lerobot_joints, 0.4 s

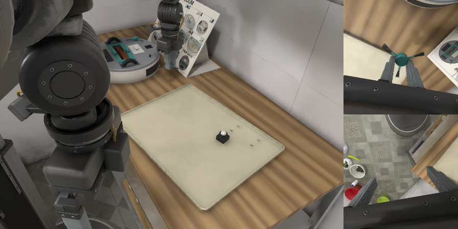R joints 107 25 -97 143 -77 9 -152, 349 -168 335, 0 0 -100, 0 100 0, 110. L joints 59 84 -92 100 -58 -9 75, 324 587 114, 1 0 -100, 48 88 0, 25. Torso joints 878. Base. Camera 478 -370 668, -12 76 -64, 99 16 0
{"right_j1.pos": 107.2, "right_j2.pos": 25.0, "right_j3.pos": -97.5, "right_j4.pos": 143.3, "right_j5.pos": -77.3, "right_j6.pos": 9.1, "right_j7.pos": -151.6, "right_grip.pos": 100, "left_j1.pos": 58.6, "left_j2.pos": 83.7, "left_j3.pos": -91.6, "left_j4.pos": 99.8, "left_j5.pos": -57.6, "left_j6.pos": -8.6, "left_j7.pos": 75.2, "left_grip.pos": 23, "t1.pos": 878.3, "forward.pos": 0.0, "left.pos": 0.0, "turn_left.pos": 0.0}

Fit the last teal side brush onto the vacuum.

{"right_j1.pos": 107.3, "right_j2.pos": 24.9, "right_j3.pos": -97.5, "right_j4.pos": 143.3, "right_j5.pos": -77.3, "right_j6.pos": 9.1, "right_j7.pos": -151.6, "right_grip.pos": 100, "left_j1.pos": 54.1, "left_j2.pos": 93.7, "left_j3.pos": -93.5, "left_j4.pos": 95.1, "left_j5.pos": -50.6, "left_j6.pos": -0.9, "left_j7.pos": 66.2, "left_grip.pos": 1, "t1.pos": 878.3, "forward.pos": 0.0, "left.pos": 0.0, "turn_left.pos": 0.0}
